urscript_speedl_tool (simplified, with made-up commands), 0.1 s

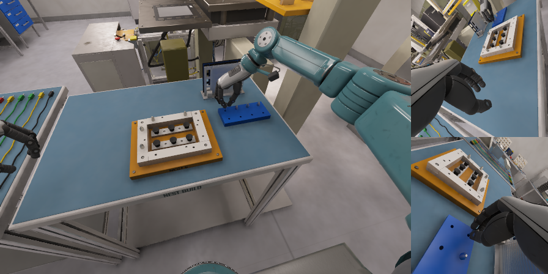R 76 389 489, -2 100 0, -100 -2 -7, 3, tips 16 37 124, 24 54 125, 6 56 126. L -398 309 196, 2 100 3, -52 4 -85, 29, tips 15 -25 124, 23 -69 125, 6 -69 126. Base. Head -14 50. Camera 446, 0 77 64, 100 0 0

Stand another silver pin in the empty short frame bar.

right: speedl(in_tool([0.026, 0.031, -0.038, 0.00, 0.00, 0.00]), a=5)
right: rq_move(255)
right: set_thumb([0.000, 0.000, 0.000])
right: set_index([0.000, 0.000, 0.000])
right: set_middle([0.000, 0.000, 0.000])
left: speedl(in_tool([0.000, 0.000, 0.000, 0.00, 0.00, 0.00]), a=5)
left: rq_move(177)
left: set_thumb([0.000, 0.000, 0.000])
left: set_index([0.000, 0.000, 0.000])
left: set_middle([0.000, 0.000, 0.000])
set_base([0.000, 0.000, 0.00])
set_head([0.00, 0.00])
